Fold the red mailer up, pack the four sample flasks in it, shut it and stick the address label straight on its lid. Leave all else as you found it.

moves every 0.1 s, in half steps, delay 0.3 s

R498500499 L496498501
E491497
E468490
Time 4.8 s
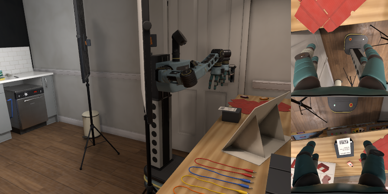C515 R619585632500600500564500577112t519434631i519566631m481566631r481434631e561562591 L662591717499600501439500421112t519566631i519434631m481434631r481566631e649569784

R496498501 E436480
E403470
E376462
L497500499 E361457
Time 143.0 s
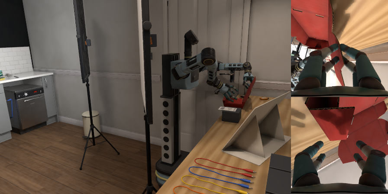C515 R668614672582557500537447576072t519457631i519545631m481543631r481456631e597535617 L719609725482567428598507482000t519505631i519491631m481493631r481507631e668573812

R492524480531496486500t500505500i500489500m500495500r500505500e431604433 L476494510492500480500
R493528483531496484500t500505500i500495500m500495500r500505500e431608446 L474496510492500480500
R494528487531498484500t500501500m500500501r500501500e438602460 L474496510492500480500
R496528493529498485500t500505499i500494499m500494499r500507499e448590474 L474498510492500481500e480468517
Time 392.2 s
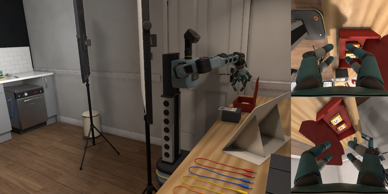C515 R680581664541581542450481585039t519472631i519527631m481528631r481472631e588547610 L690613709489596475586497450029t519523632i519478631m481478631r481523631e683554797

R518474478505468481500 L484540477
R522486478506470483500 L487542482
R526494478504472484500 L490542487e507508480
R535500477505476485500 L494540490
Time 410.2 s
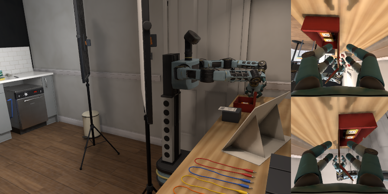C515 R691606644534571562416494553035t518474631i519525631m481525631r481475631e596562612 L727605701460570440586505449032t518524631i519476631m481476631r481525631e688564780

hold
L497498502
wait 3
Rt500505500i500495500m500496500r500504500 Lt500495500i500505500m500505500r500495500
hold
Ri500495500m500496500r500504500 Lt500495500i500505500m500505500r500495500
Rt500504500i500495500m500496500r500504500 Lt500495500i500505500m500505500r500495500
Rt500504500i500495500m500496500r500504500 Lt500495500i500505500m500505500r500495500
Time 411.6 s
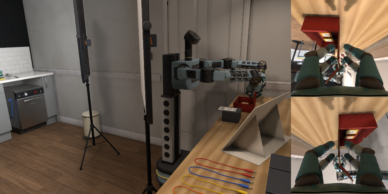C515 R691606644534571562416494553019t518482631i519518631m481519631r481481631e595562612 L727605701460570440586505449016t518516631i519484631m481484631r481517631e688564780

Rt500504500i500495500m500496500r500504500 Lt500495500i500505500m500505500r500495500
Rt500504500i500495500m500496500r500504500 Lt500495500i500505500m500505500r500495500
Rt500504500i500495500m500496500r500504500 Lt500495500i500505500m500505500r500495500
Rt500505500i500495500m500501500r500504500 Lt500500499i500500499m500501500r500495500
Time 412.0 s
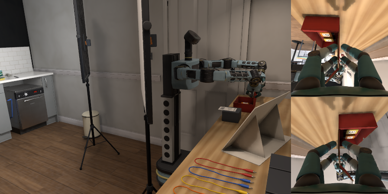C515 R691606644534571562416494553009t518487631i519512631m481515631r481485631e595562612 L727605701460570440586505449005t518510631i519489631m481489631r481511631e688564780

Rt500505500i500495500r500504500 Lt500490495i500515492m500515492r500486493
Rt500499500i500499500r500501500 Lt500481489i500529482m500529481r500473482
Rt500509495i500484492m500484494r500513494 Lt500474483i500538471m500539469r500464471
Rt500519488i500470480m500470483r500527483 Lm500537471
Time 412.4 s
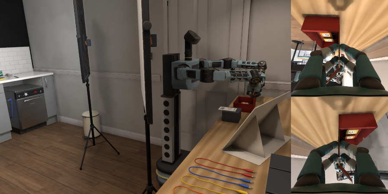C515 R691606644534571562416494553001t518490631i519508631m481511631r481489631e595562612 L727605701460570440586505449000t518507632i519491632m481491632r481508632e688564780

Rt500526483i500462469m500463473r500535473 Li500536472m500537471
Rm500468476r500533475
Rt500524485i500464470m500469477r500532476
hold
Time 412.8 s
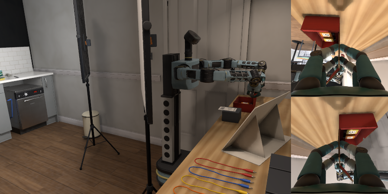C515 R691606644534571562416494553000t518492630i519506631m481507629r481493630e596562612 L727605701460570440586505449000t518505630i519493630m481493631r481506630e688564780

hold
R496498500500508500500 L497498502500492500500
R494496501500516500500 L493498504500486500500
R490496503500522500500 L491498505500478500500
R489496504500526500500 L489498504502474499500
R487496505500530500500 L487498505502470499500
R488496507498532501500 L487498505502468499500
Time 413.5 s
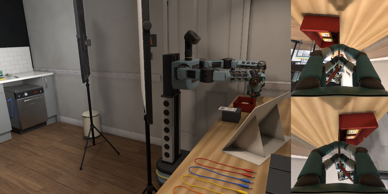C515 R691606645536571561418494556000t518493630i519505630m481506629r481494629e594562611 L727605701462570439587505452000t518505630i519493630m481493631r481505630e688564782

R488498507498534501500 L487498505500466500500
R488498507498538501500 L485498506502464499500
R487500510498540501500e475464493 L485498506502462499500
R487498510498542501500e478456499 L484496505502460499500
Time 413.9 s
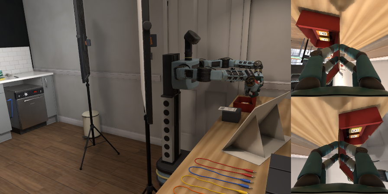C515 R690606645545571553428494569000t518493630i519505630m481506629r481494629e589560608 L726605701473570434594505466000t518505630i519493630m481493631r481505630e686563791

R486498512498542501500e486448504 L484498505500458500500e480486542
R487498514498544501500e492442509 L483498503500456500500
R488498516498544501500 L481498504500456500500t500476485m500537470r500466473
R488498516498546501500e505442520 L480498502502454499500
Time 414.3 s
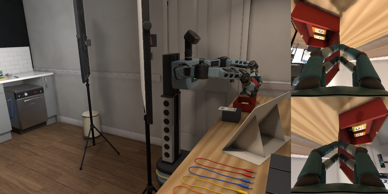C515 R689606647556572541445494583000t518493630i519505630m481506629r481494629e584554607 L724605702488571431599504487000t518505630i519493630m481493631r481505630e683562799

R489498518498546501500e511454519 L480498502502454499500
R491498517498546501500e516464521 L481498499500454500500
R493498516500546500500 L480498498500456500500
R496498516500548500500 L482498497500456500500
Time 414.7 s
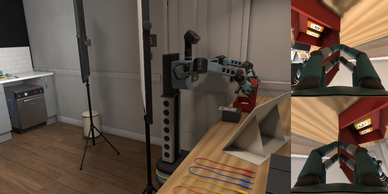C515 R688606649564573525468495595000t518493630i519505630m481506629r481494629e583544609 L722605702506572431599504512000t518505630i519493630m481493631r481505630e679560805

R497498515500546500500 L484498496500456500500
R498498517500546500500t501524485i500465471r500531477 L484500493500456500500
R500496516500544500500 L484500493500458500500
R500496516500542500500 L484500493499460498500
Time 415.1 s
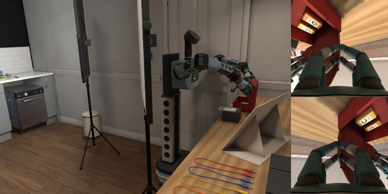C515 R687606651568573507493496600000t518492630i519505630m481507629r481494629e586539612 L719605701523572435593503537000t518505630i519493630m481493631r481505630e678557808

R499498514497540499500 L487500494499462498500
R499498514498536501500e541488534 L489498493499464498500
R498498513500534500500e539488535 L491498492500466500500
R500498512500532500500 L491498492500468500500
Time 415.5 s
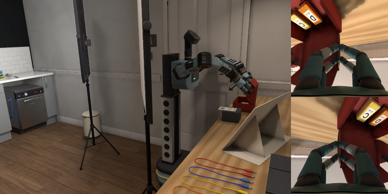C515 R688605654567574490518497598000t518492630i519504630m481507629r481494629e592538616 L717605701538572443582503558000t518505630i519493630m481493631r481505630e679556806

R501498509500528500500 L492498493500472500500
R501498509500524500500 L492498493500476500500e512486468
R499498505500516500500 L494498497500484500500
R498498504499510498500
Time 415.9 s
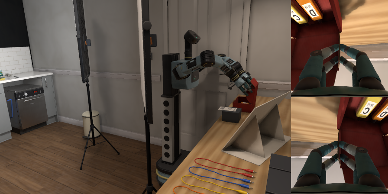C515 R688605655563574475539498592000t518492630i519504630m481507629r481494629e600536623 L716605699550572452567502574000t518506630i519493630m481493631r481505630e681555800

hold
Ri500465472m500468476r500530478
L497498499500498500500i500535474
hold
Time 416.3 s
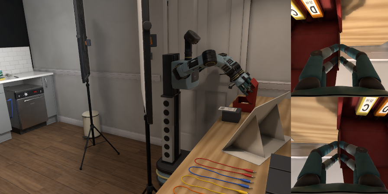C515 R689605656560574469547499588000t519492630i519504630m481507629r481494629e602535625 L715605699554572457561502579000t518506630i519493630m481493631r481505630e682553798

hold
hold
R495500496502490499500 L500498504498510501500
R495500491502480499500 L502498508498520501500
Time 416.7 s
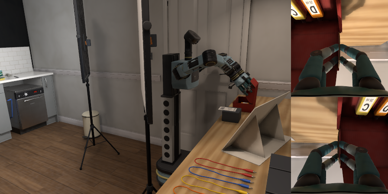C515 R689605656560573469547499588000t519492630i519504630m481507629r481494629e603535625 L715604699554572458560501580000t518505630i519493630m481493631r481505630e682553798

R493500488502470499500 L506498510498532501500
R494500485502462499500 L509498511498538501500
R493500483502458499500 L510498510497544499500
R494500482502454499500 L510498510498548501500
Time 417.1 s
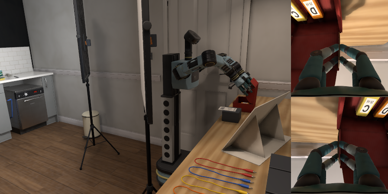C515 R689605656562573473541498591000t519492630i519504630m481507629r481494629e601536623 L716605699551573454566502575000t518505630i519493630m481493631r481505630e682553799

R494500482502454499500e453508467 L512500509498548501500
R497500483502456499500 L511500507498546501500m500538469
R497500483502460499500 L510498506497540499500
R498500485502466499500 L509498504497534499500
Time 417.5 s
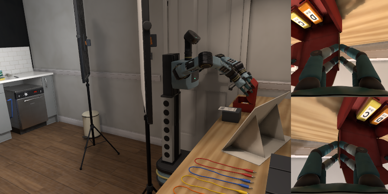C515 R688605654567573490518497598000t519492630i519505630m481506629r481494629e594538617 L717605701537573442583503556000t518505630i519493630m481493631r481505630e679556806

R497500490502478499500 L505498501497522499500
hold
hold
hold
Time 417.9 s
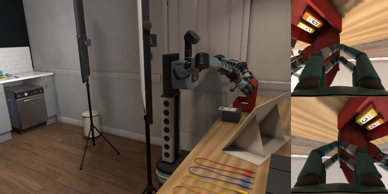C515 R687606652568573506495496600000t519492630i519505630m481506629r481494629e587539613 L719605702522572434593504536000t518505630i519493630m481493631r481505630e678558808

hold
L498498501500508500500t500482490i500528482m500531479r500473481
L500498504500518500500t500494497i500510495m500512494r500490495
L502498508500526500500t500501500i500499500m500499500r500501500
L503500510500530500500t500503500i500497500m500497500r500503500
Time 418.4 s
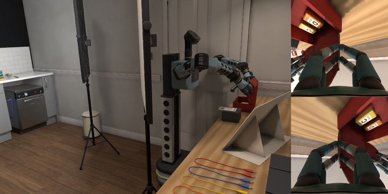C515 R687606652568573508492496600000t519492630i519505630m481506629r481494629e586539612 L719605702520571433594504533000t518505630i519493630m481493631r481505630e678558808

L503500512500534500500t500504500i500495500m500495500r500504500
L504500514500538500500t500518500i500483500m500483500r500518500
L503502517498542501500t500529501i500471500m500472500r500529500
L501504518498544501500t500524500i500476500m500476500r500525500e511504482
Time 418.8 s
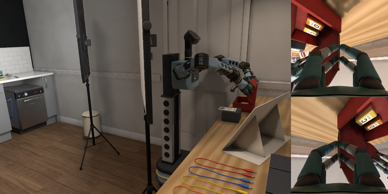C515 R687606652568573508492496600000t519492630i519504630m481506629r481494629e586539612 L720605703510572431598504519002t518508630i519490631m481490631r481508631e678559808

L499506522498544501500i500486500
L498506524498546501500t500504500
L497508527498546501500m500498500
L496508525497546499500
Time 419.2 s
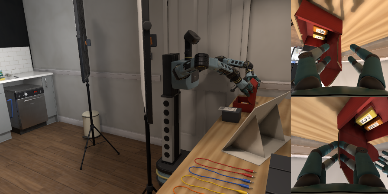C515 R687605652568573508492496600000t519492630i519505630m481506629r481494629e586539612 L720605706493571430600505495053t518535631i519466631m481466631r481533631e679561806

L497506523497544499500
L498502520498542501500
L500500516498538501500
L500500512500536500500
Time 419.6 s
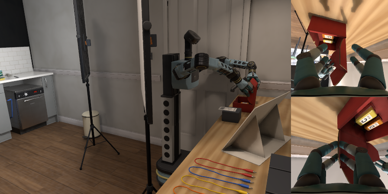C515 R687605652568573508492496600000t519492630i519505630m481506629r481494629e586539612 L720607711472570434594505466057t518537631i519464631m481463631r481537631e681562802

L500500507500532500500
L500498504500526500500
L498498501500518500500
hold
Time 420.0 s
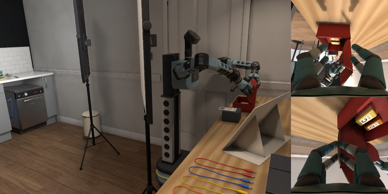C515 R687606652568573508492496600000t519492630i519505630m481506629r481494629e586539612 L720607713458569441584505446057t518537631i519464631m481463631r481537631e684563795

hold
hold
hold
R498498504501506502500 L494498501
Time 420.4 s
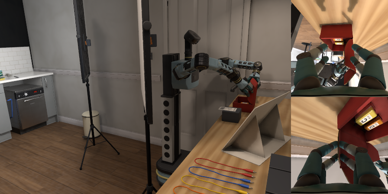C515 R687605652568573508492496600000t519492630i519505630m481506629r481494629e586539612 L720607714454569445580505440057t518537631i519464631m481463631r481537631e685564792

R499496505502514503500 L490498503
R498496508501522502500t500524485i500465471m500468475r500530479 L486498504
R497496511499528503500 L480498502
R498496513498532501500 L479498500
R498498513498534501500 L478498499
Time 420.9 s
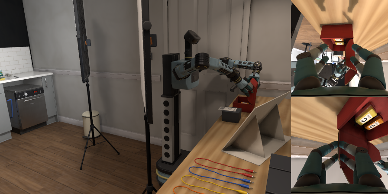C515 R687605652567574506497495600000t519492630i519505630m481506629r481494629e587539612 L719607714454569445580505440057t518537631i519464631m481463631r481537631e685564793

R499498514498536501500 L479498496
R499498514498538501500e541486534 L478498494
R499498514498540501500 L479498491
R500496516497540499500 L479498491
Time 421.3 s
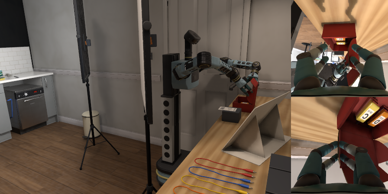C515 R688605653566574493515496599000t519492630i519504630m481506628r481494629e591537615 L716607714454569445580505440057t518537631i519464631m481463631r481537631e684563795

R500496516497538499500 L479496487
R502496515498538501500 L480496486r500499501
R503498512498534501500 L482496485
R503500512498532501500 L485498486
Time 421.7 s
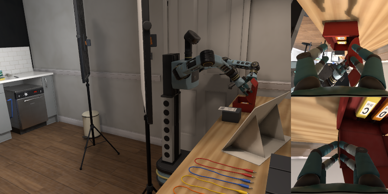C515 R688605655563575477537498593000t519492630i519504630m481506628r481494629e597535621 L713607713454569445580505440057t518537631i519464631m481463631r481538631e684563797

R502500511498528501500 L486498487
R501500509500524500500 L487498489
R499498505500516500500 L489498493
hold
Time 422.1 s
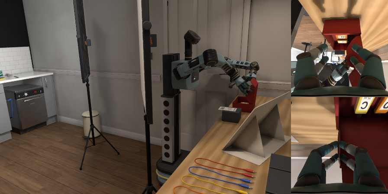C515 R689605657555575463557499582000t519492630i519504630m481506628r481494629e606535629 L711607710454569445580505440057t518537631i519464631m481463631r481537632e684563797

hold
Lr500500499
hold
hold
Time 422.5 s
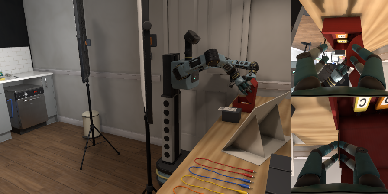C515 R689605658552575459562499578000t519492630i519504630m481506628r481494629e608535631 L710607710454569445580505440057t518537631i519464631m481463631r481537632e684563797

R495500503497502495500 L492500498r500501500
R492502507495506491500 L487502498
R490504510492508486500e513494523 L481504499
R486506512490508483500 L480506502
R482508513487506477500 L481508507
R479510512486502476500 L480510509
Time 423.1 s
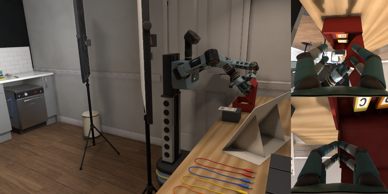C515 R689605658553573457563499578000t519492630i519504630m481506628r481494629e608535632 L709607709454569445580505440057t518537631i519464631m481463631r481537631e684563797

R476512511483502475500 L478512510
R476514511482500473500 L478514510
R477514513482500473500 L478516510
R477516513484500472500 L480516509
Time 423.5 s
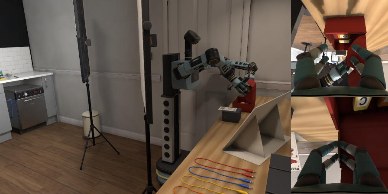C515 R686607660560562450566497575000t519492630i519504630m481506628r481494629e611534636 L706609711454569445580505440057t518537631i519464631m481463631r481537631e682564800

R479516512485500474500 L480514509
R481516511486500476500 L483514507
R483514507487500477500 L485512506e497496506
R487514505489500481500 L487510505
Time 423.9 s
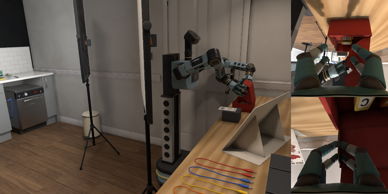C515 R683609662569547444565494576000t519492630i519504630m481506628r481493630e615536641 L703611713454569445580505440057t518537631i519464631m481463631r481537631e681565803

R490510503 L490506503
hold
Lr500499501
R497500499499500498500
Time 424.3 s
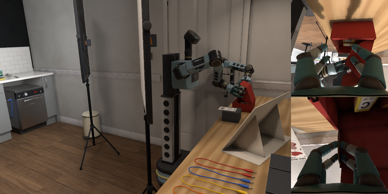C515 R681610663573536442564492576000t519492630i519504630m481506628r481493630e618538644 L701613714454569445580505440057t518537631i519464631m481463631r481537631e680565804

hold
Lr500499500
R496500500498500497500 L495500499
R494504501496500493500 L493504500
R490508503493500488500 L491508501
